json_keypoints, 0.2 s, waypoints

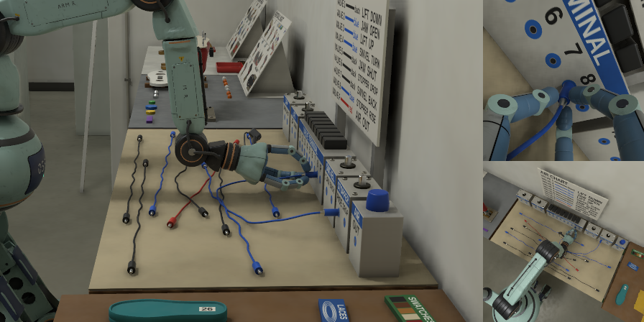R 651 -86 830, 97 0 -24, 12 -86 49, 13, tips 0 -14 146, 13 8 146, -12 8 146. Base. Camera 401 -1763 1344, 7 96 -28, 100 -6 2
{"arm": {"points": [535.0, -86.2, 859.0, 649.3, -71.6, 821.5, 653.4, -100.3, 837.8], "thumb": [0.0, -14.3, 146.0], "index": [13.3, 7.6, 145.7], "middle": [-11.9, 7.7, 145.9]}, "base": [0.0, 0.0, 0.000]}

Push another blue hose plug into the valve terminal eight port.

{"arm": {"points": [511.2, -82.6, 873.8, 624.4, -63.0, 834.0, 630.3, -96.1, 853.1], "thumb": [0.0, -16.1, 145.8], "index": [15.8, 9.3, 145.1], "middle": [-13.7, 8.9, 146.1]}, "base": [-0.1, 0.0, 0.000]}
